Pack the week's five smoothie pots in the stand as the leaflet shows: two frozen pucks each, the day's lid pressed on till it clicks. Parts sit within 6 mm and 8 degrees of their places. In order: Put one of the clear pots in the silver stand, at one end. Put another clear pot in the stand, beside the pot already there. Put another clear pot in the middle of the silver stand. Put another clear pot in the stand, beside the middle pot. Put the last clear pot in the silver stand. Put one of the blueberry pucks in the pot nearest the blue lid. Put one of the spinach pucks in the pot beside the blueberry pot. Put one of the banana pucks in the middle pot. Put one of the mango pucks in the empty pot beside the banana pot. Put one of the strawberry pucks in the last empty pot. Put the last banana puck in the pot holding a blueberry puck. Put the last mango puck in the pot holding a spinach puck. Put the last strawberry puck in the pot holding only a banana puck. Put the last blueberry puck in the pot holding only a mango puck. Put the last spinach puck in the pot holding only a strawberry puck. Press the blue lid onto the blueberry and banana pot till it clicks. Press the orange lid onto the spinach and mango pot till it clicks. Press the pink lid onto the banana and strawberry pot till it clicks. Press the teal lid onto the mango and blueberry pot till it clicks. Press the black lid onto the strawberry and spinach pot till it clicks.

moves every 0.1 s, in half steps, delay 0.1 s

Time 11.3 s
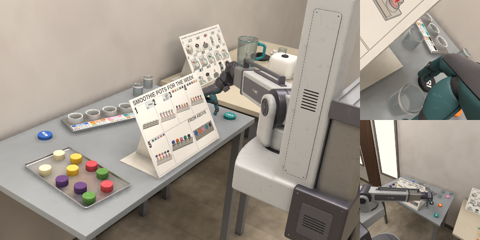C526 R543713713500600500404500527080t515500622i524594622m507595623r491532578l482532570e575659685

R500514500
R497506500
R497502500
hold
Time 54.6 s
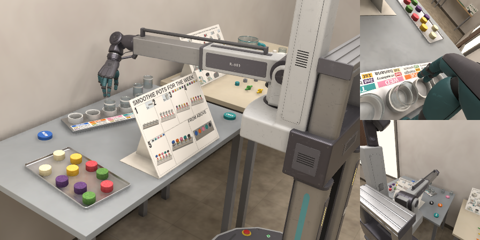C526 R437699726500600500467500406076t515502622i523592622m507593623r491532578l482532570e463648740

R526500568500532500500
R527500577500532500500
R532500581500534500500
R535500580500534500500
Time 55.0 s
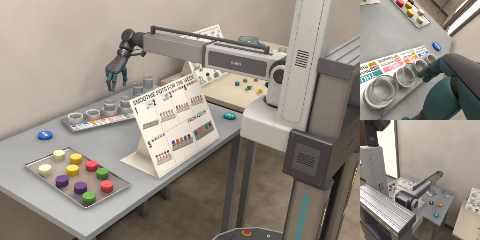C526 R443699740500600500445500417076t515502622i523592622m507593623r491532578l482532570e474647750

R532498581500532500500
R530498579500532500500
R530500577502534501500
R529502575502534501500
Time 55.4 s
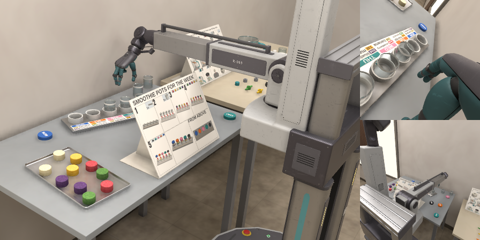C526 R450699758500600499425500433076t515502622i523592622m507593623r491532578l482532570e486647762

R528500580500532500500
R529502581501532498500
R530506577503532500500
R529514565502530501500
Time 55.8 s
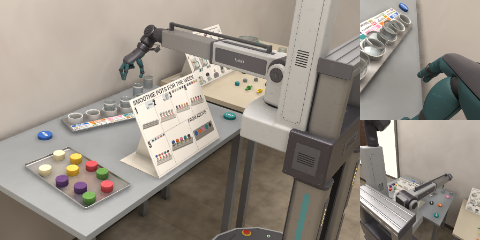C526 R456699775500600500411500454076t515502622i523592622m507593623r491532578l482532570e495648772

R522526552500522500500
R515546536500514500500
R506566518
R502562507
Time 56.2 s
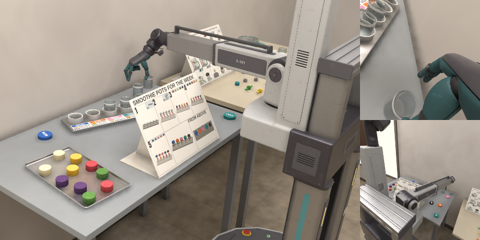C526 R460707785500600499405500467076t515502622i523592622m507593623r491532578l482532570e502653779

R500544503
R500524500
hold
hold
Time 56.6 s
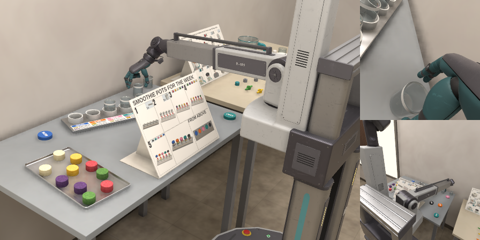C526 R460715785500600500406500467076t515502622i523592622m507593623r491532578l482532570e502662780

hold
R502500501
hold
hold
R500500500
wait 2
Rt500503500i500498501m500499500
Rt500505500i500495501m500496500
hold
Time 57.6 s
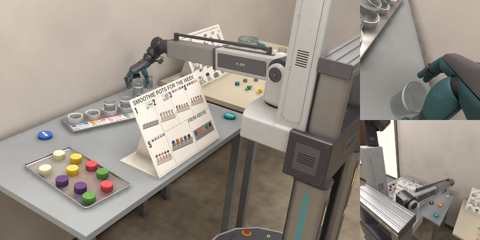C526 R460715785500600500406500467074t515503622i523591622m507593623r491532578l482532570e502662779

Rt500504500i500496501m500496500
Rm500495500
Rt500502500
Rt499502500i500499500m500495500
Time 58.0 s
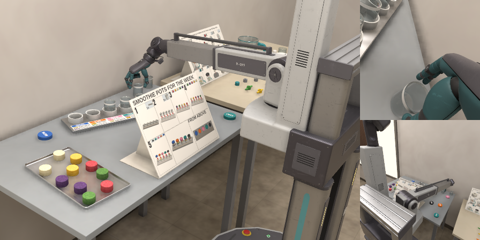C526 R460715785500600500406500467064t516508622i523587623m507587623r491532578l482532570e502662779

Rt499503500m500495500
Rt500503500i500499500m500495500
Rt500503500i500498500m500494500
Rt500503500i500497500m500494500
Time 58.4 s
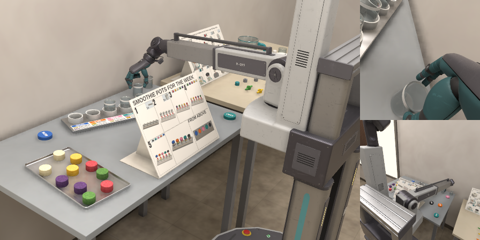C526 R460715785500600500406500467058t515511622i523586623m507581623r491532578l482532570e502662779

Rt500503500m500494500
Rt500503500i500498500m500494500
Rt500503500i500498500m500497500
Rt500499500m500499500
hold
Ri500498499
Ri500498500
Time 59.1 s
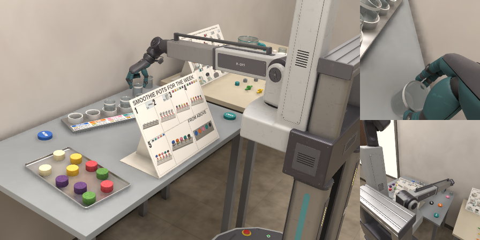C526 R460715785500600500406500467051t515512622i523580623m507576624r491532578l482532570e502662779

Ri500497500
Ri501495500
hold
Ri500495500
Ri500495500
R502496501t500505499i500499500m500497499
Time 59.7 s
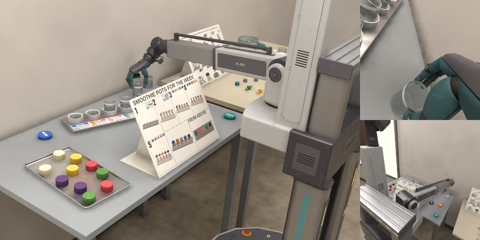C526 R460715785500600500406500467049t515512622i524576623m507576624r491532578l482532570e502662779

R500478503t500511498i499497499m500494498r500499498l501500499
R499456504t501517497i499495499m499491497r500499496l502499496
R500436500t501516497i499492499m499490497
R499420494i499491499r500499496l502499496
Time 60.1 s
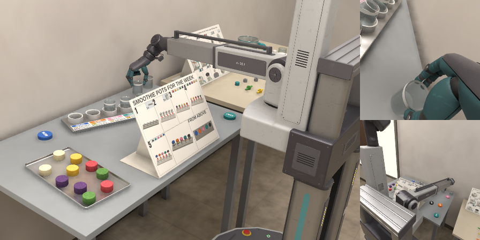C526 R460711785500600500406500467046t515514622i524576623m506575623r491531577l482532569e502658780

R496418489r500499496l501499496
R490424481500498500500r500499496l501499496
R476452460500490500500t500515497r500499496l501499496
R466478438500484500500r500499496l501500496
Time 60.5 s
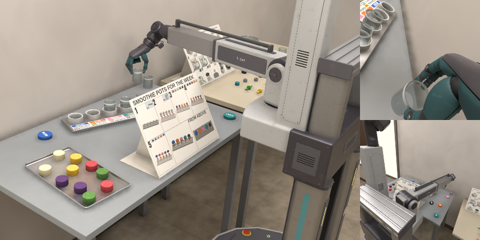C526 R459694783500600500406500467045t515515622i524575623m506575623r492530572l483530563e502643777

R458494429500482500500r500499496
R456500425498482499500r500499496
R456500425498484499500r500500496l500501498
R458500429500484500500r500500496
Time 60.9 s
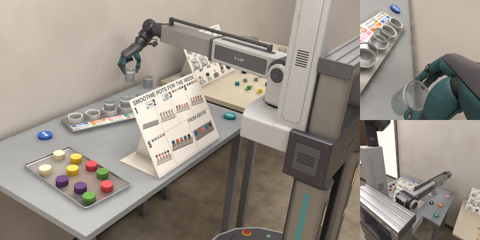C526 R451691768500600500411500455045t515515622i524575623m506575623r492529568l484530559e492641767

R458500429500484500500
R458500429499484502500r500500496
R457500426499484502500
R459502424500484500500
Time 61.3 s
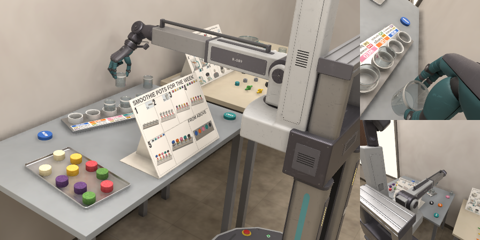C526 R441691752500600500417500445045t515515622i524575623m506575623r492529565l483531557e482641755

R457502423500484500500
R457500423499484502500
R457500423497484500500
R460500426498484499500
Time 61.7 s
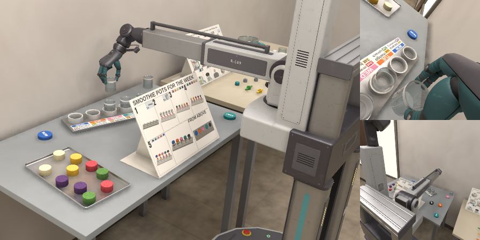C526 R432691735500600501424500435045t515515622i524575623m506575623r492529564l483531557e472641743

R460498429500484500500
R462498430499484502500
R462504427499482502500
R464516434500484500500
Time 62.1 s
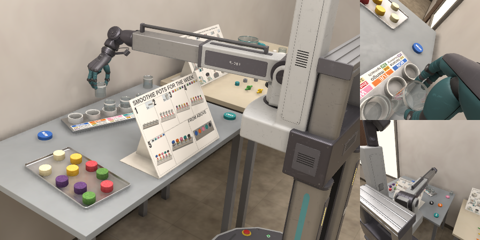C526 R423691718500600500433501426045t515515622i524575623m506575623r492529564l483531557e461641731

R474542453500490500500
R488564477
R497556495
R499534502
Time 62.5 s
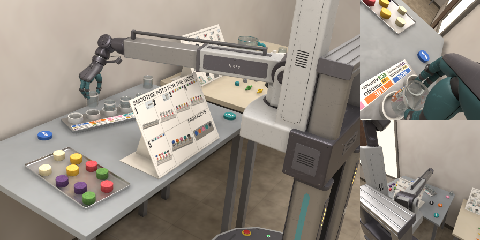C526 R417700708500600501439501421045t515515622i524575623m506575623r492529564l483531557e454648722

R500516503t499514497m501491498
hold
hold
hold
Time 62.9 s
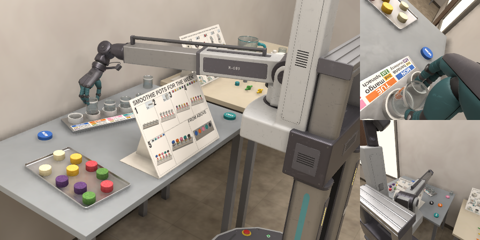C526 R417705708500600501439501421045t514515622i524575623m507575623r492529564l483531557e454653722

hold
hold
R500496503t502514497
hold
hold
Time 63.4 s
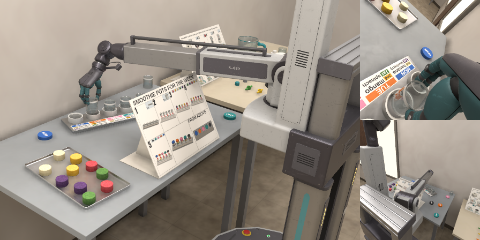C526 R417705708500600501439501421045t514515622i524575623m507575623r492529564l483531557e454652722

hold
R503502503
R503506503
R503510503
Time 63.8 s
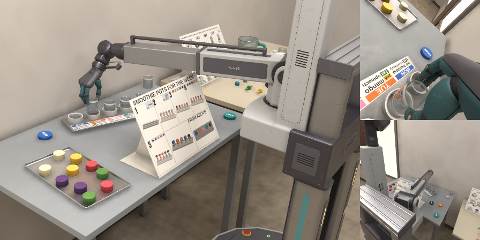C526 R417705708500600501439501421045t514515622i524575623m507575623r492529564l483531557e454652722

R503512503499500502500
R503510503
R503508503
R502510501
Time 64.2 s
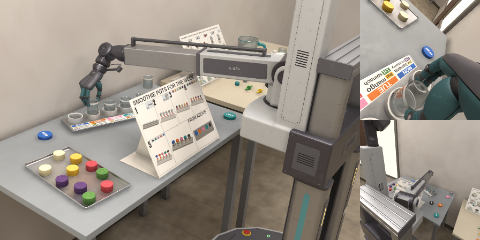C526 R417707708499600500439500421045t514515622i524575623m507575623r492529564l483531557e455655723

R502512501
R502510501
R503510503
R502510501
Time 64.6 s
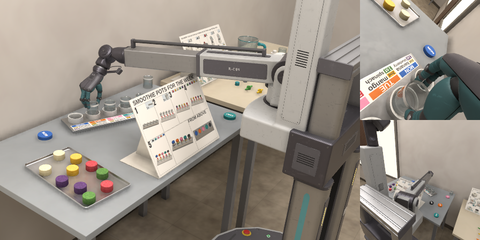C526 R418709708500600500439500421045t514515622i524575623m507575623r492529564l483531557e455657723

R500510503
R499510502
R500510503t502514497
R502498501
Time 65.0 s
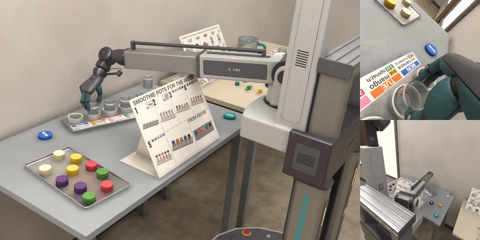C526 R418712708500600500439500421045t515515622i524575623m507575623r492529564l483531557e455659723

hold
hold
hold
hold
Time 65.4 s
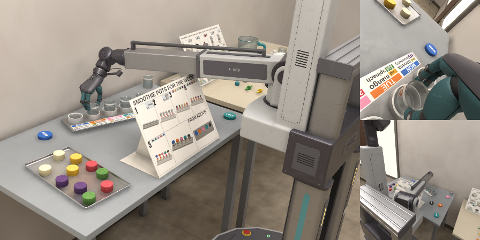C526 R418712708500600500439500421045t515515622i524575623m507575623r492529564l483531557e455659723

hold
Rt501512498i499493499m499492498
Rt500505500i500497500m500497500r500500499l500500501
Rt500499500i500501500m500501500r501500500l501500500
Rr499500500l501500500
Ri500501500m500501500r499500500l501500500
Rt500499500i500501500m500501500r499500500l499500500
Rt500498500i500502500m500502500l500500501
Rt500494499i500507500m500508499r500500502l500500502
Rt500492499i500510500m500511499r500501507l500499505
Rt500494500i500509500m500510500r500501505l500500509
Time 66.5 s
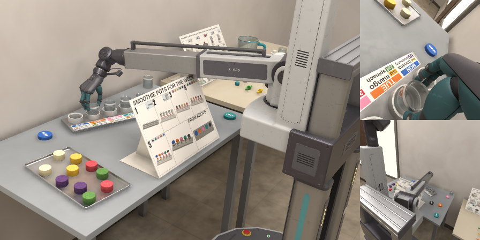C526 R418712708500600500439500421053t515511622i524579623m507579623r492529565l483531557e455659722

Rt500498500i500506500l500500506
Rr500502507l500501506
Rt500501500
Rr500500504
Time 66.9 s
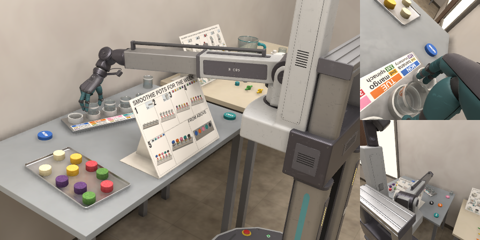C526 R418712708500600500439500421068t515505622i524589623m507589623r492530572l482531564e455659722

Rr499501502l500501505
Rl500501504
Rl500501502
Rt500498500i499502500m500502500l500501502
R500482503m500503500
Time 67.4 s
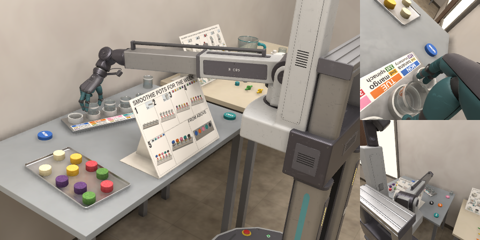C526 R418712708500600500439500421068t515506622i524589623m507589623r491532578l482532569e455659722

R500460503t500498500
R507446516498502499500i500501500r500499500
R515444536498504499500t500499500
R522460555500512500500
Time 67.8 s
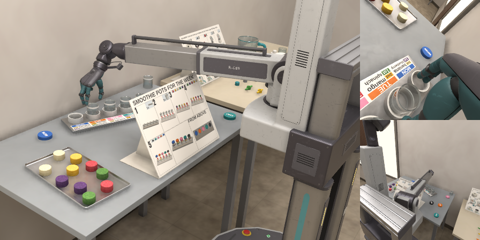C526 R419703710500600500438500422072t515504622i523591623m507592623r491532579l482532570e455652724

R532482568500520500500
R540496574500524500500
R542498578500522500500
R542498581500522500500
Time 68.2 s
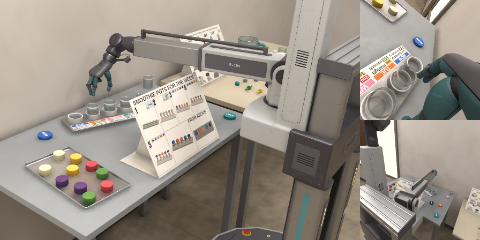C526 R426699724500600500427500432073t515504622i524591623m507592623r491531579l482532570e464648733

R541498586500522500500
R539498584500522500500
R539500581501522498500
R542502581501522498500
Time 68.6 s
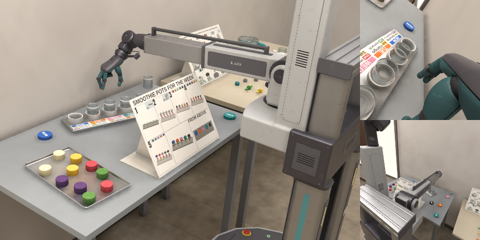C526 R434699742500600499417499445073t515504622i524591623m507592623r491531579l482532570e475648746

R543502580500520500500
R542502578500520500500
R543504580501522498500
R543502580501522498500
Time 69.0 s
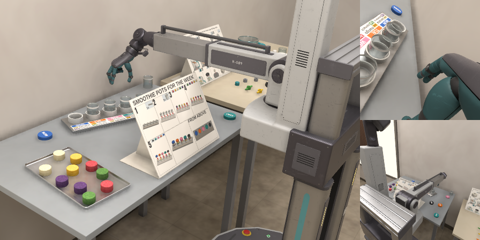C526 R444699760500600499409500459073t515504622i524591623m507592623r491531579l482532570e486648758

R542500584500522500500
R539500584500522500500
R537502585501522498500
R537502585501522498500
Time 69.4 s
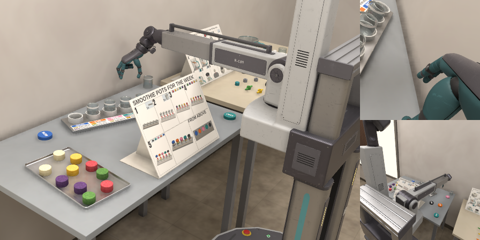C526 R453700778500600499403500475073t515504622i524591623m507592623r491531579l482532570e495648770

R539500584502522501500
R539500581502522501500
R536498579501522498500
R536498582501522498500
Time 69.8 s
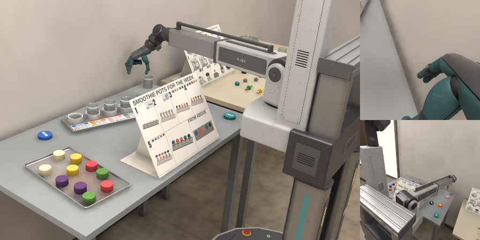C526 R461700796500600499400500491073t515504622i524591623m507592623r491531579l482532570e504649782

R539498581500522500500
R540508574500520500500
R535522565501518498500
R518550544503512500500
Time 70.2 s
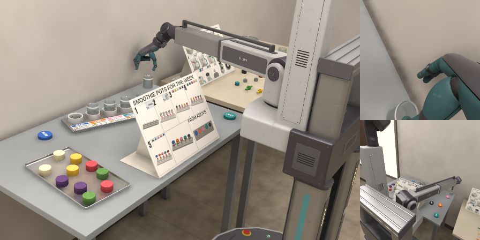C526 R469701812500600499400500507073t515504622i524591623m507592623r491531579l482532570e511649794

R507574524
R501568508
R502546501
R501522498
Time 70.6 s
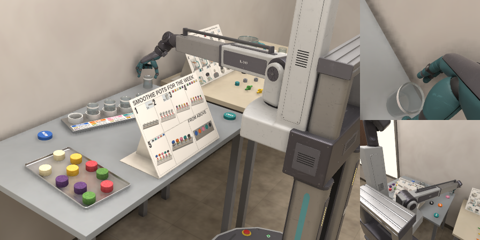C526 R471714817500600500401500510073t515504622i524591623m507592623r491531579l482532570e513660798

R501508498
hold
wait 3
R498500499
hold
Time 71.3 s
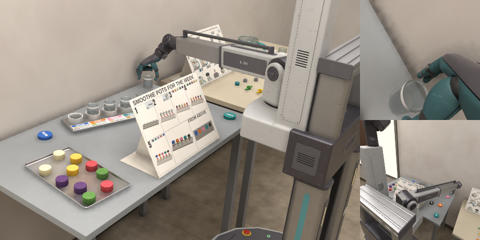C526 R471716817500600500401500510073t515504622i524591623m507592623r491531579l482532570e513663798

R498502499
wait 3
Rt500502500i500497500m500498500
Rt500505500i500495501m500496500
Ri500494500m500496500
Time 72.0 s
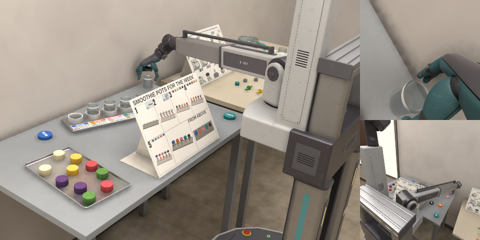C526 R471716817500600500401500510072t515504622i523590623m507591623r491531579l482532570e513663797

Rt500504500i500494500m500495500
Rm500495500
Rt500502500i500496500m500495500
Rt500502500i500494500m500495500
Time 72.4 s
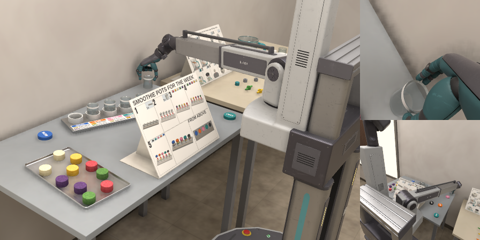C526 R471716817500600500401500510060t515509622i523583623m507586623r491531579l482532570e513663797

Rt500503500i500494500m500495500
Rt500504500i500495500m500494500
Rt500504500i500495500m500494500
Rt500504500i500495500m500494500
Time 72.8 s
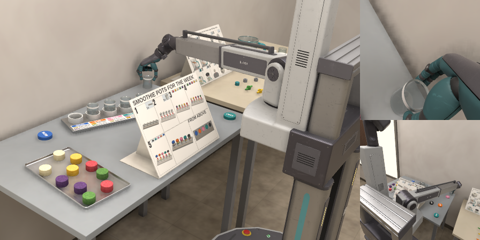C526 R471716817500600500401500510051t515512622i523577623m507579623r491531579l482532570e513663797

Rt500499500i500501500m500494500
Ri500501500m500494500
Rt500502500i500498500m500499500
Rt500510499i500495500m500497499r500500497l500500499
